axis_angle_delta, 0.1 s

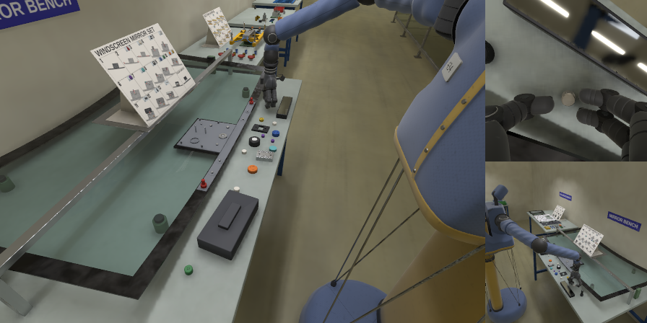R 599 -799 22, 0 0 -100, -40 91 0, 31, tips 0 -28 158, 15 26 160, -15 26 161. Base. Camera 444 540 701, 17 -76 -63, -98 -22 0

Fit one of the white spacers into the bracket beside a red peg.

position: 0.0 0.1 -0.6; rotation: 0.22 -0.91 -0.35 0.3; gripper: 3.1; thumb: 0.0 0.0 0.0; index: 0.0 0.0 0.0; middle: 0.0 0.0 0.0
base: 0.0 0.0 0.0
